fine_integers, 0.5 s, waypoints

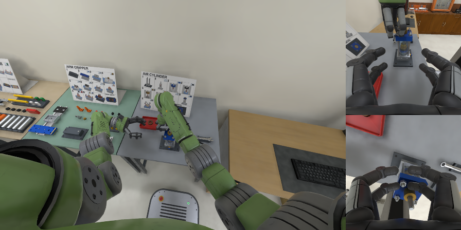R 499 110 147, 0 0 -100, 33 -94 0, 15, tips 18 -15 130, 18 16 130, -18 16 130, -18 -16 130. L 461 259 160, 0 -97 -26, -100 0 0, 72, tips 18 44 147, 18 -44 147, -18 -43 147, -18 44 146. Base. Camera 106 13 843, 58 8 -81, 14 -99 0
49914,11027,14738,30946,5226,-14,1500,1840,-1550,13043,1842,1551,13044,-1842,1563,13032,-1842,-1556,13042,46108,25851,15960,13970,-13974,10751,7223,1842,4401,14657,1842,-4421,14673,-1842,-4340,14689,-1842,4434,14637,0,0,0

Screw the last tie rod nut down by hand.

49041,12082,14830,26723,16534,-24,1499,1840,-1542,13044,1842,1562,13037,-1842,1578,13064,-1842,-1583,13060,46113,25866,15956,13971,-13974,10751,7192,1842,4387,14658,1842,-4432,14673,-1842,-4372,14690,-1842,4394,14716,-4,7,3
